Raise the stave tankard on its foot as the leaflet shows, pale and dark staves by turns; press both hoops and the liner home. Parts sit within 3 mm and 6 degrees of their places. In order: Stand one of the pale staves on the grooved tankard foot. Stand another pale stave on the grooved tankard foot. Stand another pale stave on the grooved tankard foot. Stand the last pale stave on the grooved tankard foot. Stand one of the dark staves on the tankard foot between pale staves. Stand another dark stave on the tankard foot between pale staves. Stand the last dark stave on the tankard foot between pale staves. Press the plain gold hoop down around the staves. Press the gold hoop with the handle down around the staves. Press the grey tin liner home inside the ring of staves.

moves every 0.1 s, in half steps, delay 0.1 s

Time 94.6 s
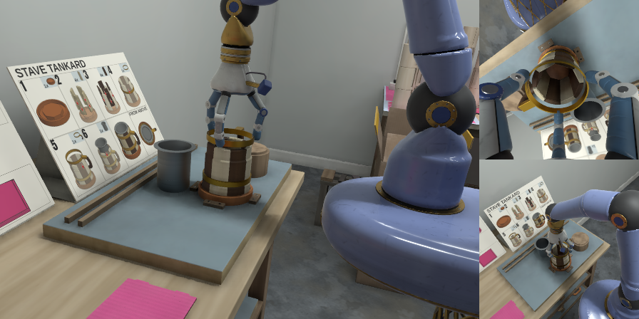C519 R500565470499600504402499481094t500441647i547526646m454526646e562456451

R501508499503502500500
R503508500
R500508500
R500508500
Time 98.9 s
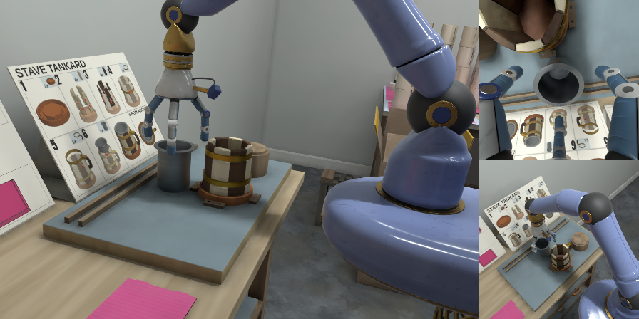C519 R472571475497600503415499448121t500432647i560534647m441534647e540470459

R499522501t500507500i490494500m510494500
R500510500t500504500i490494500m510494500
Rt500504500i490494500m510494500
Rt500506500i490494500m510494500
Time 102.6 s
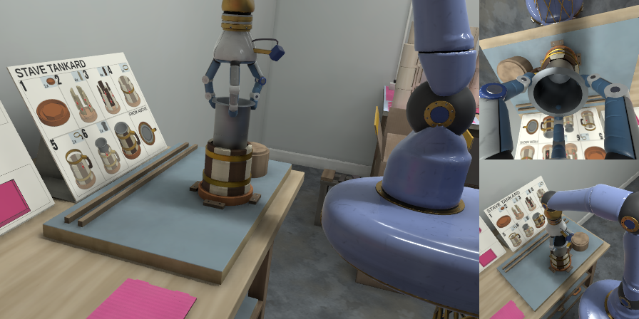C519 R501550471500600505415502448069t500451646i535519646m466519646e568454449

R500542503
R501540501
R500538500t500513498m514489496
R500532500
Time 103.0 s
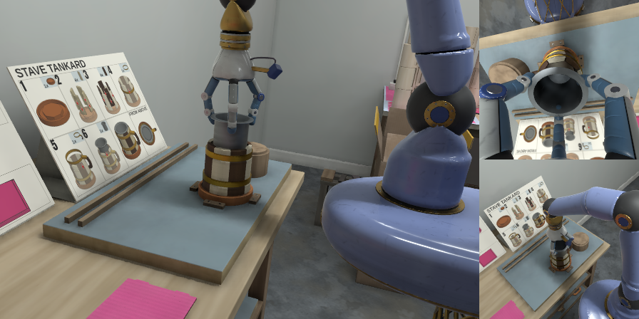C519 R501559471500600504415502448069t500451646i535519646m466519646e565456451

R501526499
R501518499
R501514501
hold
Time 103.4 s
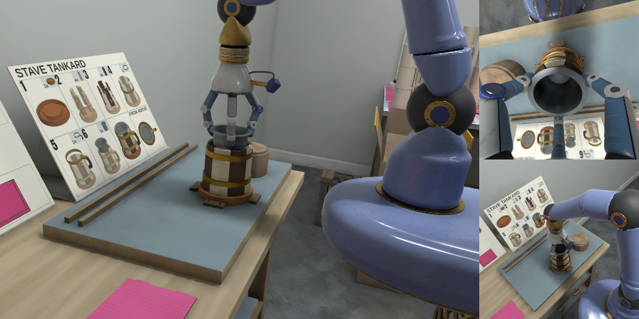C519 R501565471500600505415502448069t500451646i535519646m466518646e562457452

hold
hold
Rt500507499i492494498m507494498
Rt500499500i499500500m501500500
R499496501i501500500m499500500
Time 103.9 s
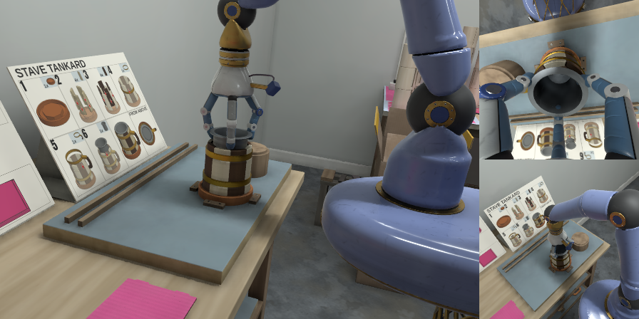C519 R501566471500600505415502448070t500450646i535519646m465519646e561457452

R500494500t500499500i501501500m499501500
R503492500499500501500t500499500i501501500m498501500
R503492500497500503500t500498500i502501500m498501500
R503492500497500503500t500492500i511507500m488507500
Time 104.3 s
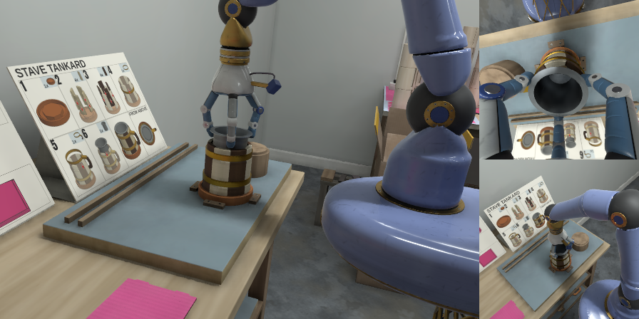C519 R501565471499600504415501448075t500448646i537521646m463520646e562457452

R501494499497500503500t500488500i516510500m483510500
Rt500492500i516510499m484510499
R500498500t500499500i507505500m493505500
Rt500503500i499500500m500501500
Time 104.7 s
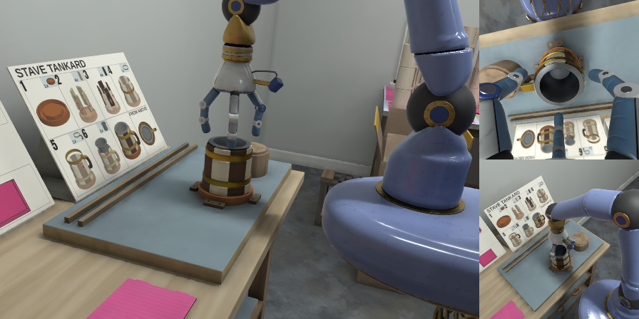C519 R501564471498600503415499448107t500437646i553531646m447530646e564456452

Rt500504500m503499500
Rt500506500m504498500
R500502500t500511500i494496500m507496500
Ri490494500m511494500
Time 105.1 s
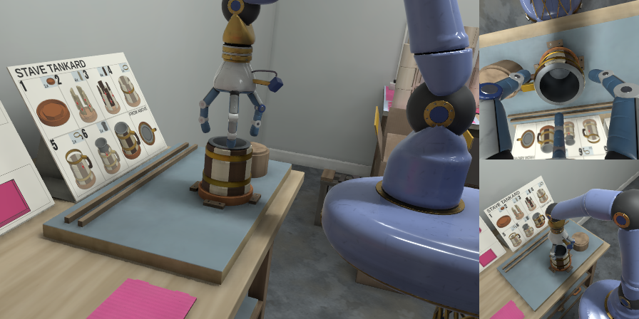C519 R501564471498600503415499448100t500444646i551530646m449529646e564456452

R500504500t500506500i489494500m511493500
R500504500t500504500i489494500m511494500
R500506500t500504500i496497500m504497500
R500506500t500504500i496497500m504498500
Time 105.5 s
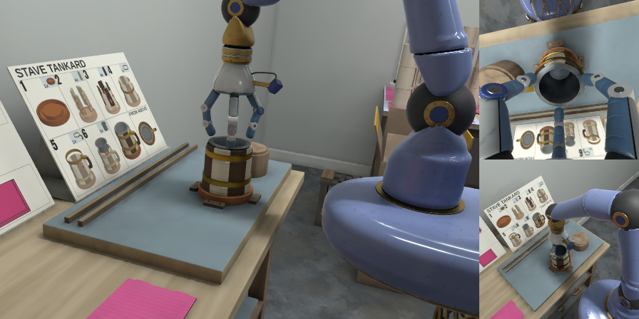C519 R501565471498600503415499448075t500453646i539522646m462522646e563456452

R499506499t500505500i497498500
R500506497t500505500i500500501
R501508499t500503500i495498500m505498500
Rt500506499i490495498m510495499
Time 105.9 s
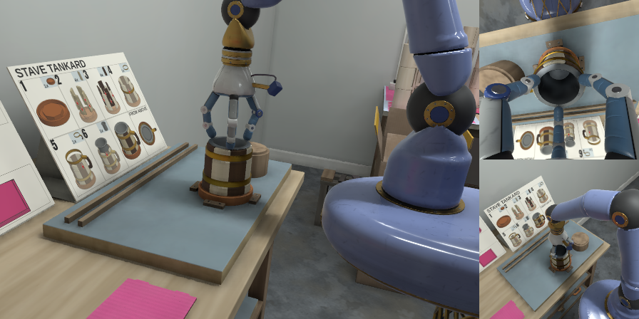C519 R501566471497600503415499448069t500458646i537521647m463520646e563456452

Rt500506499i488494498m512494499
Rt500507498i487493497m513494498
R500506500t500508498i486492497m510495498
R499506501500500500500
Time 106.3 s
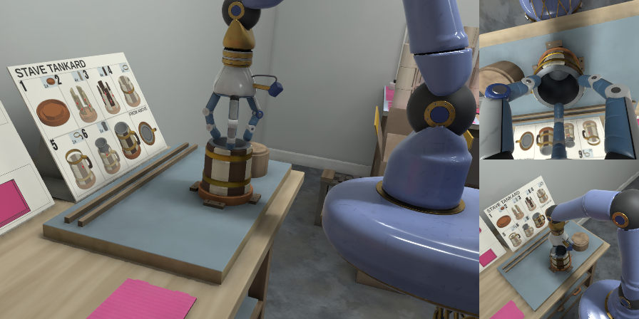C519 R501566470497600502415499448059t500459646i535521646m473515644e563456452

Rt500506499i491494498m499501500
Rt500504500i493495499m495503502
R499504501t500502500i495496499m494503502
R499498501t500494502i503500502m488507504
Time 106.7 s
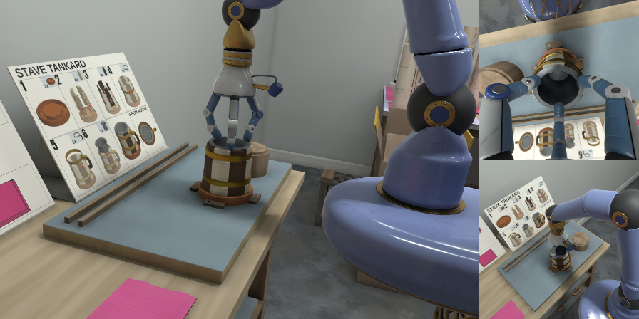C519 R501566470497600502415499448060t500459646i535521646m473516645e563456453

R499492501t500481502i518509502m475514503
R499488501t500469500i528515500m468518501
R500482503t500476499i524514499m465520499
R507464501t500484498i514508498m469518495
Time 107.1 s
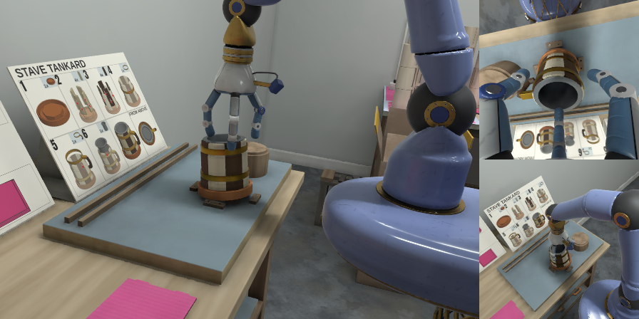C519 R501564470497600502415499448107t500435648i555532648m452527649e564456452

R521438495m486509497
R543414486m499501499
R561404478m504498501
R566412476t500501500m504498501
